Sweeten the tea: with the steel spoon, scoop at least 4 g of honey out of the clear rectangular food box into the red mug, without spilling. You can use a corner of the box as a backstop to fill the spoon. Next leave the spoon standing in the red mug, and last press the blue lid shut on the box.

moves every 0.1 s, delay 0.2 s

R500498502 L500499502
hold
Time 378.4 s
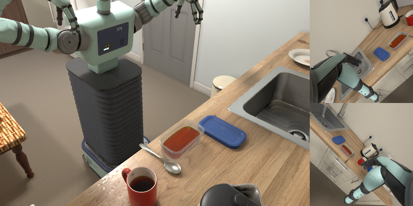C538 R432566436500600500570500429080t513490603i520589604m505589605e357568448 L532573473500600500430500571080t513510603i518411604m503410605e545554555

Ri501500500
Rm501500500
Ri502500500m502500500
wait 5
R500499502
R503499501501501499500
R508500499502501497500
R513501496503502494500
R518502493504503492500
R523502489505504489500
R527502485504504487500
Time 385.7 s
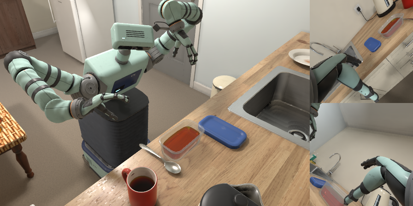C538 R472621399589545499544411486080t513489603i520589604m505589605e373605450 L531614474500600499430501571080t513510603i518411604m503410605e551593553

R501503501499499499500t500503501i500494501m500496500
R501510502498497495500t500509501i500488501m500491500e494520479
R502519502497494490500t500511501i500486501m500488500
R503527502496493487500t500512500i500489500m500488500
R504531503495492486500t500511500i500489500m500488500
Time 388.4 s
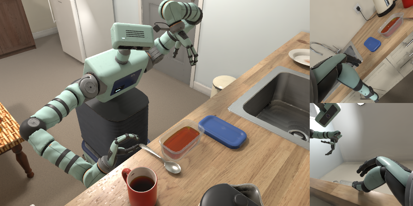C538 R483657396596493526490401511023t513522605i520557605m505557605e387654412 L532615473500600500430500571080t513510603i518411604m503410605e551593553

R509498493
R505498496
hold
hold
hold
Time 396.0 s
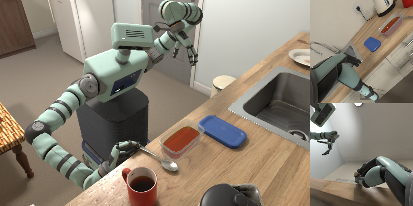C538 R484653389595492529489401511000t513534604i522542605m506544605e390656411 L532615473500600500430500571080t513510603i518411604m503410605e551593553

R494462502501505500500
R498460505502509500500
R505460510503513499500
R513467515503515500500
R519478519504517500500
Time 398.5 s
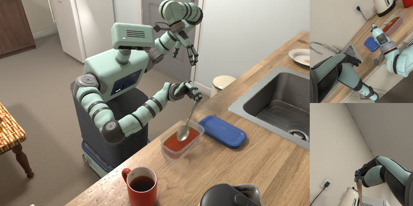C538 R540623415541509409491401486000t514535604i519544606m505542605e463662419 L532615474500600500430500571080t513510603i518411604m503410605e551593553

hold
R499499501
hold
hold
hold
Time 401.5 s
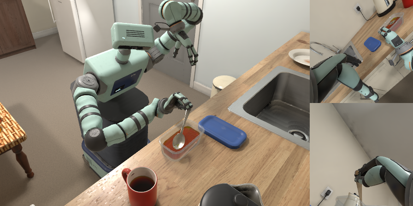C538 R530634414557492418493400504000t513535604i521544606m504543605e443666410 L532615474500600500430500571080t513510603i518411604m503410605e551593553

R497506497498500501500
R498505498497500501500
R499505500497500501500
R500504502497500501500
R501503503497500501500
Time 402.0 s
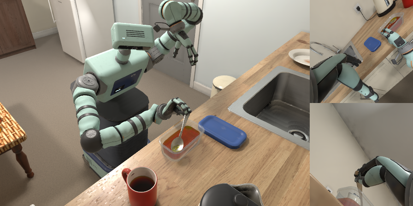C538 R529638413557490418495401509000t513535604i521544606m504543605e440666409 L532615474500600500430500571080t513510603i518411604m503410605e551593553

R501502504497500501500
R500501504497500501500
R500500503
hold
hold
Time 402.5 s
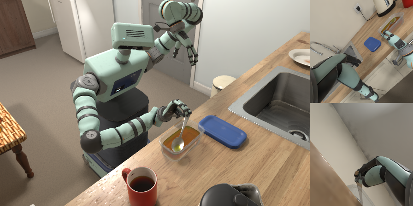C538 R530639414557487419496401513000t513535604i521543606m504543605e440667409 L532615474500600500430500571080t513510603i518411604m503410605e551593553

hold
hold
R499499501499500500500
hold
R499498501498500501500
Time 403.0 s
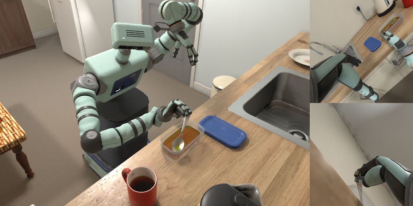C538 R530639414557487419496401513000t513535604i521543606m504543605e440667409 L532615474500600500430500571080t513510603i518411604m503410605e551593553

R499498501497500501500
R499499501497500501500
R499500501498500501500
R499499501498500501500
R499499501497500501500
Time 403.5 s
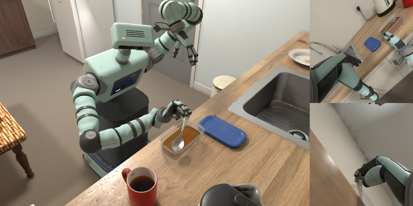C538 R530640414557485419498401517000t513535604i521543606m504543605e439667409 L532615474500600500430500571080t513510603i518411604m503410605e551593553

R499499501497500501500
R499499501497500501500
Rt501526487i494482491m500487492
R500499501498500500500
R500499501497500501500
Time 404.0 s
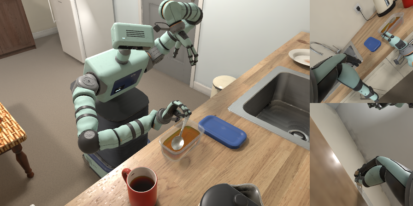C538 R530640414558482420500402522000t513535604i521544606m504543605e438666408 L532615474500600500430500571080t513510603i518411604m503410605e551593553

R499499501497500501500
R499499501497500501500
hold
R499498500498500501500
R499498501497500501500
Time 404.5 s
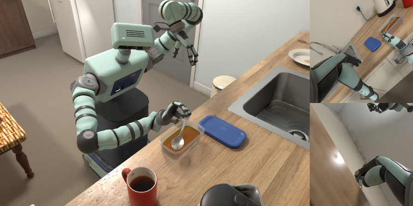C538 R530640414558480421501403526000t512535604i519543606m505543605e437666408 L532615474500600500430500571080t513510603i518411604m503410605e551593553

R499499501497500501500
R499499501496500501500
R500499501495500502500
R500499501495500502500
R499497501495500502500
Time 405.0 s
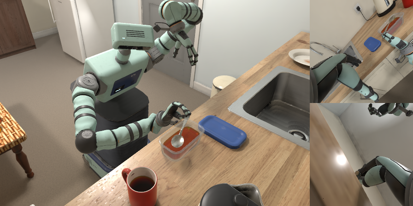C538 R530641414558475423505406533000t512535604i519543606m505543605e436665408 L532615474500600500430500571080t513510603i518411604m503410605e551593553

R499494501495500502500
R499492501496500501500
R499489501497500501500e500490499
R499487501
R500486501498500500500
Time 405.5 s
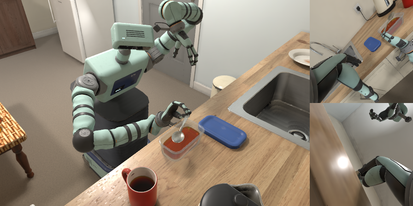C538 R530637414559472424507409540000t512535604i519543606m505543605e434662407 L532615474500600500430500571080t513510603i518411604m503410605e551593553

R500488501498500500500
R499492501
R499496501
hold
hold
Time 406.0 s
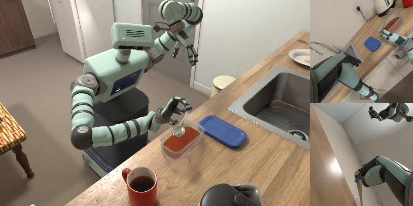C538 R530633414559470425507409541000t512535604i519543606m505543605e433659407 L532615474500600500430500571080t513510603i518411604m503410605e551593553

hold
R500495503504500498500
R501492505509500496500
R502490506513500494500
R502489506515500493500
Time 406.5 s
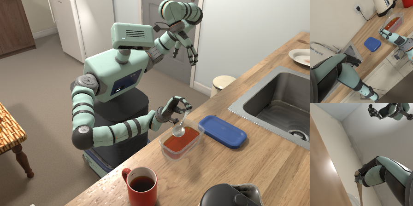C538 R530632414558474423504406535000t512535604i519543606m505543605e436660407 L532615474500600500430500571080t513510603i518411604m503410605e551593553

R501489506515501493500
R500489506515501493500e521505507
R501489506515501492500e521503508
R501489505515501492500
R501489505515500493500
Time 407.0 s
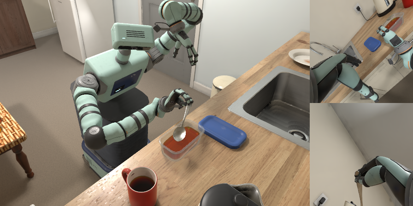C538 R532627417555489417490401506000t512535604i519543606m505543605e447663411 L532615474500600500430500571080t513510603i518411604m503410605e551593553

R501490505514500493500
R500495501511501495500
R498500497507501497500
R496502495503500498500
R495504494
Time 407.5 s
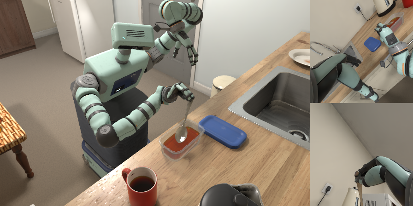C538 R532625417554503416479404484000t512535604i519543606m505543605e455666415 L532615474500600500430500571080t513510603i518411604m503410605e551593553

R496506494499500500500
R496506494
R496506494
R497506494499500500500
R497505494
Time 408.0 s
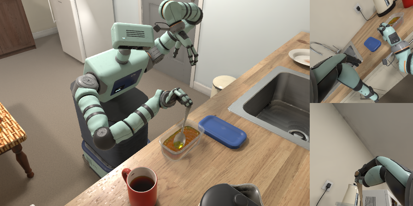C538 R530630413554503416479404484000t512535604i519543606m505543605e451668413 L532615474500600500430500571080t513510603i518411604m503410605e551593553

R496505494498500501500
R497506496497500501500e492499496
R498507499496500501500e494500497
R499507502494500503500
R501507505493500503500
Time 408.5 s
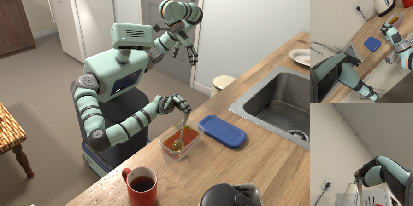C538 R529633410554499416480403488000t512535604i519543606m505543605e446668411 L532615474500600500430500571080t513510603i518411604m503410605e551593553

R501507506492500503500
R501507505492500503500
R501506505493500502500
R500506505494500502500
R500503504496500502500
